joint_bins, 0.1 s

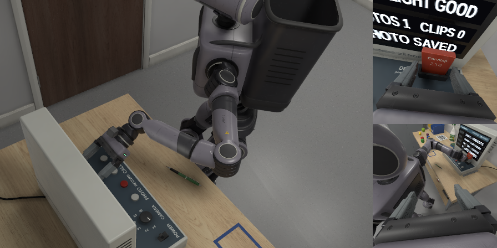R joints 101 26 -45 88 -43 92 -33, 317 -41 405, -34 75 -57, 87 48 10, 94. L joints 107 101 -110 124 -154 72 80, 416 578 111, 61 63 -48, 71 -70 -1, 80. Torso joints 354. Camera 154 1294 1153, -1 -68 -74, -99 -11 11

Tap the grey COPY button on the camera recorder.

128 128 128 128 128 128 128 255 129 129 133 135 137 137 126 218 128
